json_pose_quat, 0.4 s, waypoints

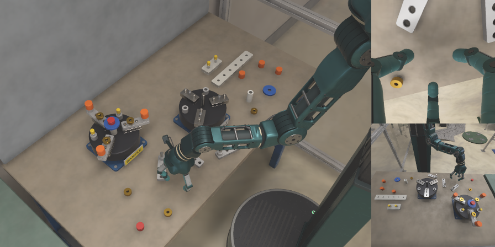R 435 262 59, 0 0 -100, -88 -48 0, 66, tips 0 -41 152, 36 21 152, -36 21 152. Camera 120 824 1221, 28 -53 -80, -88 -47 1
{"arm": {"position": [0.435, 0.262, 0.059], "rotation": [0.001, 0.859, -0.512, 0.000], "gripper": 0.066, "thumb": [0.000, -0.041, 0.152], "index": [0.036, 0.021, 0.152], "middle": [-0.036, 0.021, 0.152]}}

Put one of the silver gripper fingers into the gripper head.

{"arm": {"position": [0.450, 0.261, 0.093], "rotation": [-0.001, 0.821, -0.571, 0.000]}}
